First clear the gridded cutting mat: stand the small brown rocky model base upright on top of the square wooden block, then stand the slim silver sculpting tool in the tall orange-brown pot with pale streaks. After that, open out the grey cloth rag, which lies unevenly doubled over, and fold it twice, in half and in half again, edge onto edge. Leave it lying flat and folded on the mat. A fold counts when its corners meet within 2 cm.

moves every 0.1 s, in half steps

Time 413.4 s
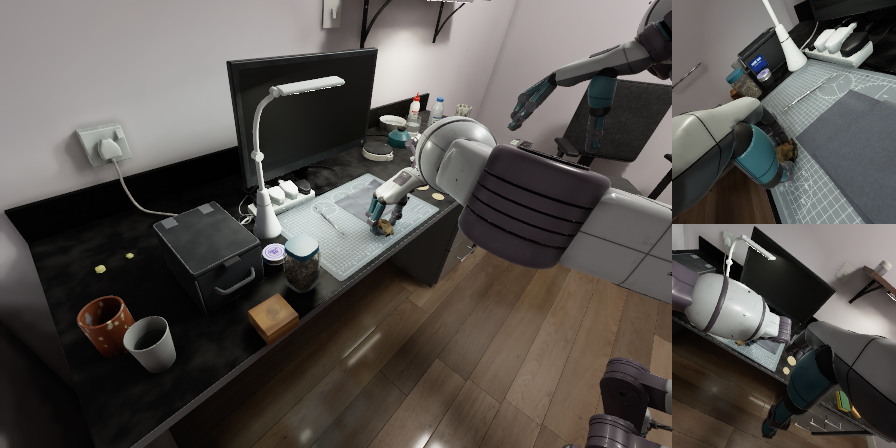C538 R610550392499600500429499570119t521486652i530630654m506630655e707515457 L541627410500600500584500554036t522465651i530410654m506408653e555545315

Lt500499500i500504499
Lt500498500i500504500m500506500
L500500500t500495499i500504499m500506499
L500486500i500505500m500506499
L500466500m500506499
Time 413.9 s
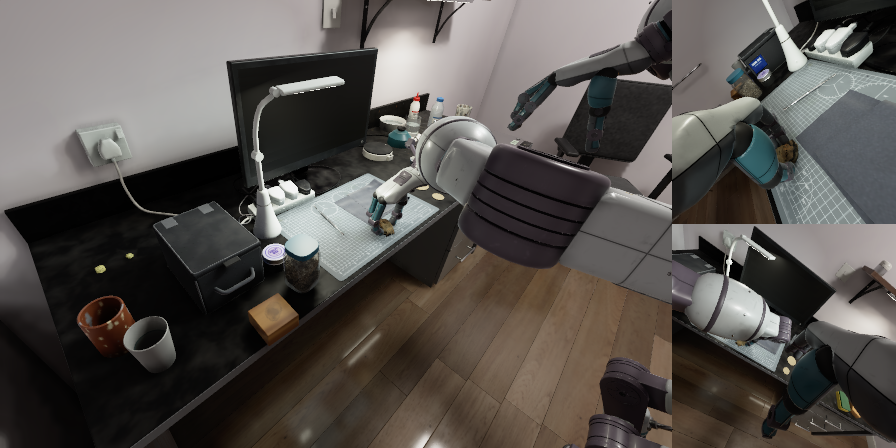C538 R610550392499600500429500570119t521486652i530630654m506630655e707515457 L541626410500600499584500554035t522467652i530413654m506411655e555545315

L493440490
L484422474500502500500t500493499i500505499m500506498e496456462
L466420454500506500500t500492499
L452432434500510500500
L442444421502512499500e485474399
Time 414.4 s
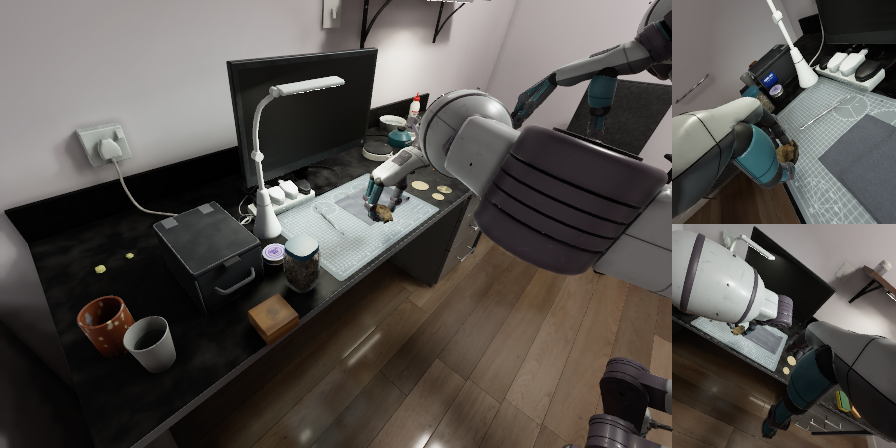C538 R610550392499600500429499570119t521486652i530630654m506630655e707515457 L535608401500600500586501551034t522467652i530414654m505412655e553536303

L441448417502512499500t500491498i500505499m501507498e489476398
L441446419500512500500e494478404
L444446420500512500500e497486405
L439452418499510498500e499492406
L434458416500510500500e502498407
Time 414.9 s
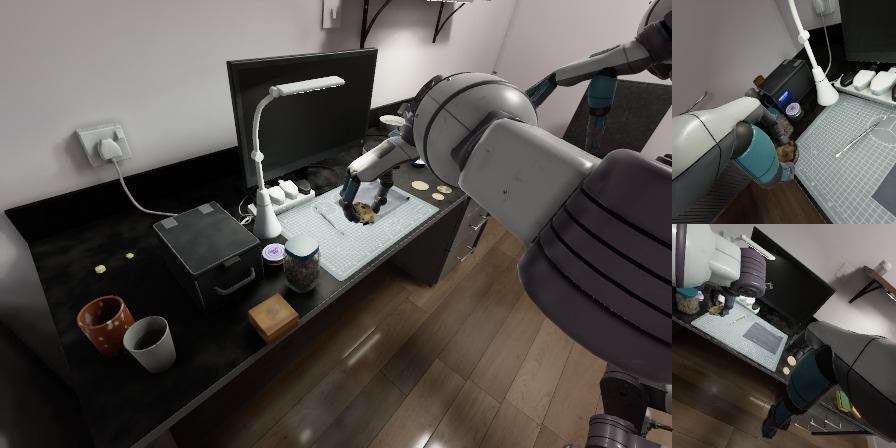C538 R610550392499600500429499570119t521486652i530630654m506630655e707515457 L519594380500600500591500541033t522467652i530415654m506412655e551531277

L429470416500512500500e505500410
L427480417500512500500
L424488418498512501500
L422496419498512501500e509518423
L422500419501512502500e510524425
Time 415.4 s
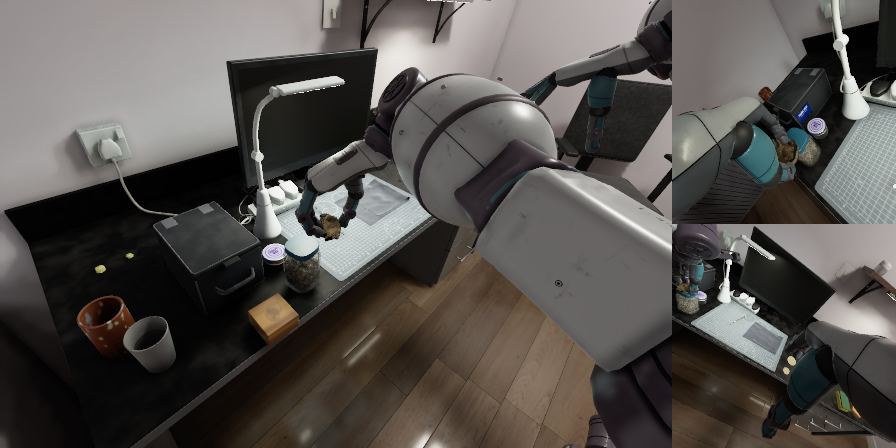C538 R610550392499600500429499570119t521486652i530630654m506630655e707515457 L500590358501600499595500530033t522467652i530415654m506412655e553534255

L421502417501510502500e509540428
L421502417501510502500e510542434
L422504419500512500500e513526441
L428522427500512500500
L439550438501508502500
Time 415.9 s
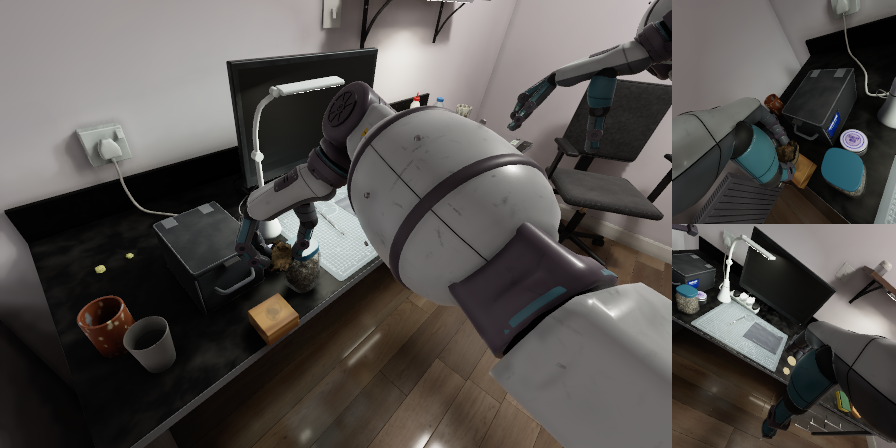C538 R610550392499600500429499570119t521486652i530630654m506630655e707515457 L481590339501600500598499521033t522467652i530415654m506412655e555542239

L461578458501504502500
L482590484501502502500e502526486
L497582499e500518496
L501560502e498514501
L503532501e498510501
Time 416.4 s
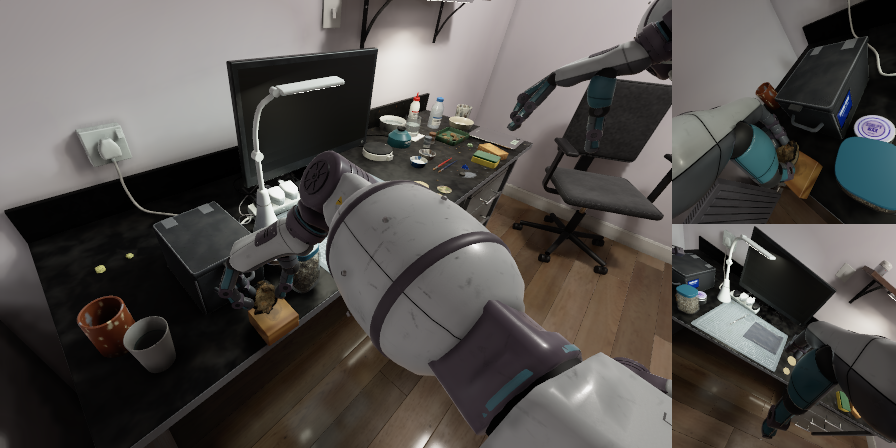C538 R610550392500600500429500570119t521486652i530630654m506630655e707515457 L474610332500600500598500518033t522467652i530415654m506412655e556548236

hold
L500502500
hold
hold
L502502499
L506504499
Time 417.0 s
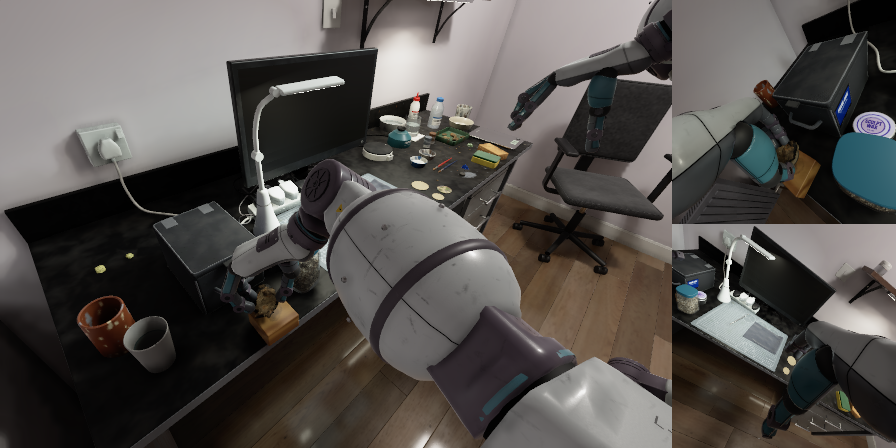C538 R610550392499600500429499570119t521486652i530630654m506630655e707515457 L474612332500600500598500518033t522467652i530415654m506412655e556549235

L508506499
L508508499t501491498
L508508499
L508508499
L505508498
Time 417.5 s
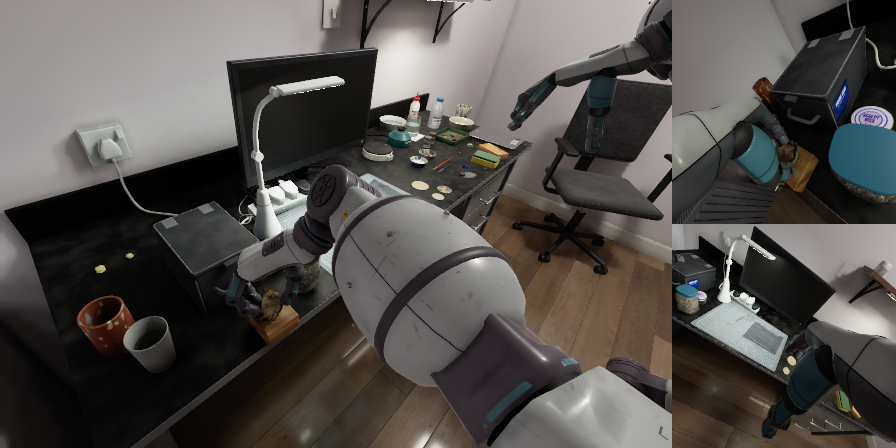C538 R610550392499600500429499570119t521486652i530630654m506630655e707515457 L476614332500600500598500518033t522467652i530415654m506412655e556550234

L504510498
L504510498
L503510501
L502510499
L500512500
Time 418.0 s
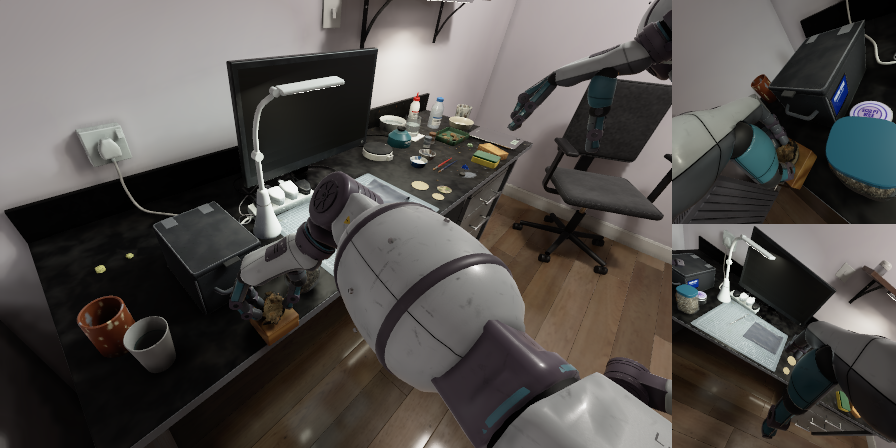C538 R610550392499600500429499570119t521486652i530630654m506630655e707515457 L477617332500600500598500518033t522467652i530415654m506412655e556551234

L500512500
L501512502
L500500500
hold
hold
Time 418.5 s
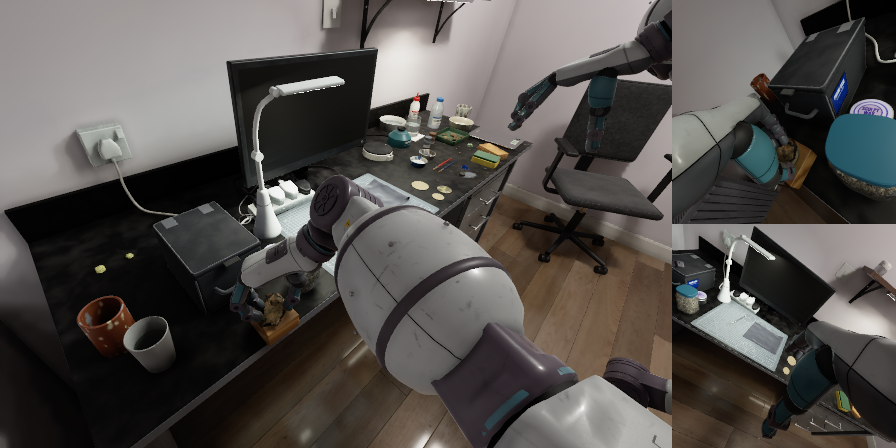C538 R610550392499600500429499570119t521486652i530630654m506630655e707515457 L477618332500600500598500518033t522467652i530415654m506412655e556551234

hold
hold
hold
Lt501494499i500502500m500505499
Lt500498500i500501500m500501500
Lt500501500i500499500m500499500
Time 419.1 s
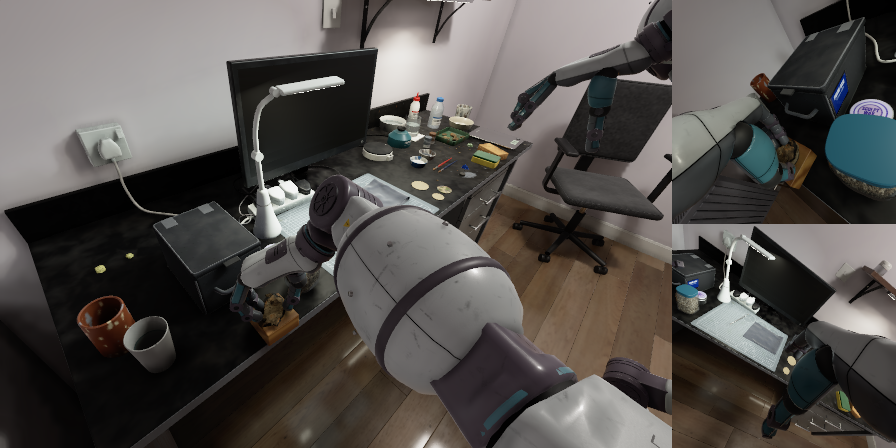C538 R610550392499600500429499570119t521486652i530630654m506630655e707515457 L477618332500600500598500518034t522468652i530415654m506412655e556551234

hold
Lt500501500i500499500m500499500
Lt500501500i500499500m500498500
Lt500503500i500497500m500496500
Lt500508500i500493500m500493500
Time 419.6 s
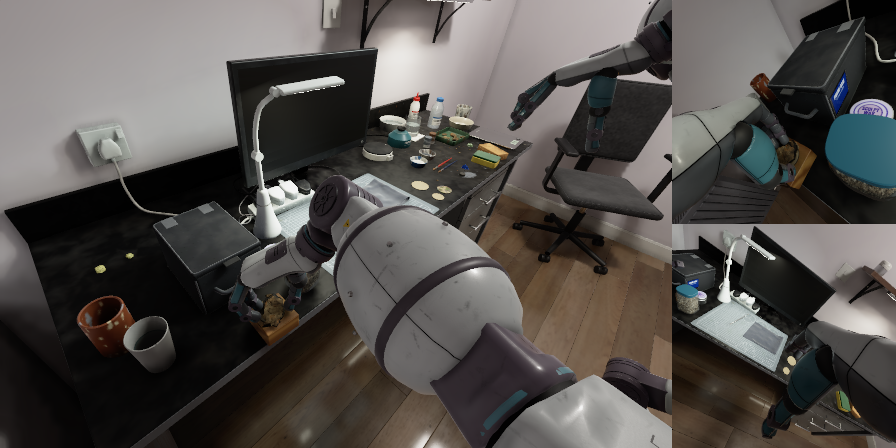C538 R610550392499600500429499570119t521486652i530630654m506630655e707515457 L477618332500600500598500518040t522471653i530412654m506408655e556551234

Lt499512500i500489500m500491499
Lt499511501i500490501
Lm500496500
Li500498500
Lt500501500
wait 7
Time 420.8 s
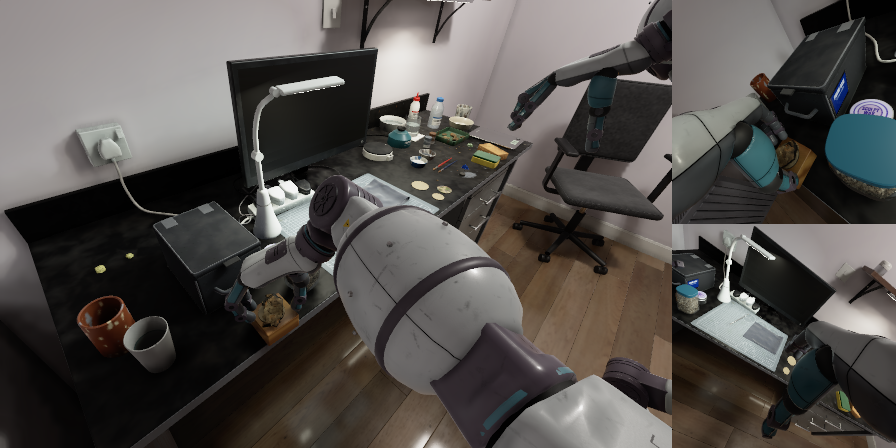C538 R610550392499600500429499570119t521486652i530630654m506630655e707515457 L477618332500600500598500518063t521483653i530401654m506400655e556551234

L500496500
L500478500
L500458500
L502442499
L503434501
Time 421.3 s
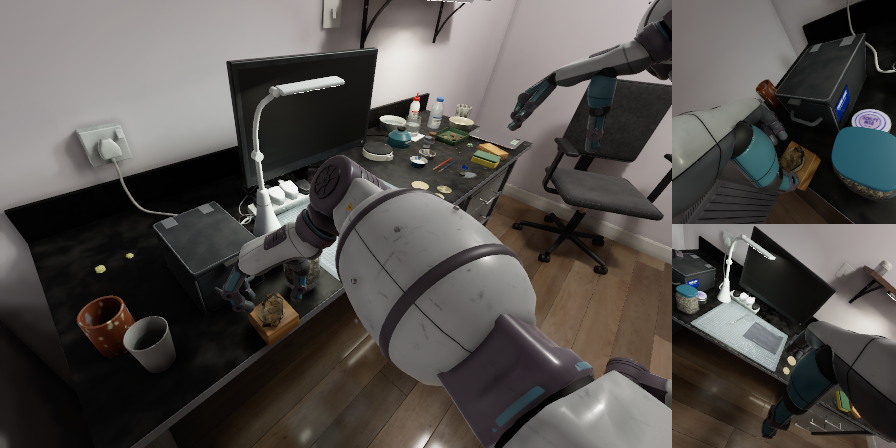C538 R610550392499600500429500570119t521486652i530630654m506630655e707515457 L477610332500600500598500518063t521483653i530401654m506400655e556550233

L500434500e504480500
L498444501e503480501
L500468500
L500490500
hold
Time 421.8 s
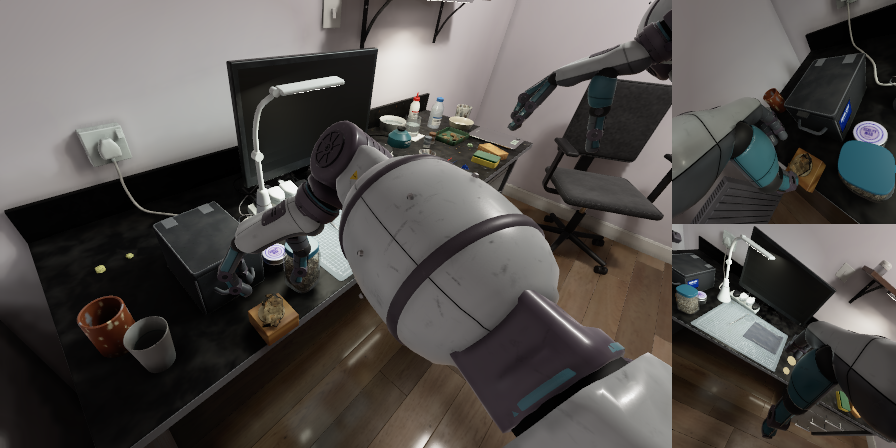C538 R610550392499600500429499570119t521486652i530630654m506630655e707515457 L477599332500600500598500518063t521483653i530401654m506400655e557546233

hold
Lt500501500i499499500
Lt500504500i498494501m500507497
Lt500514501i496485501m501526484
Lt500521500i494480500m502540462
Lt501523499i494482499m502533452
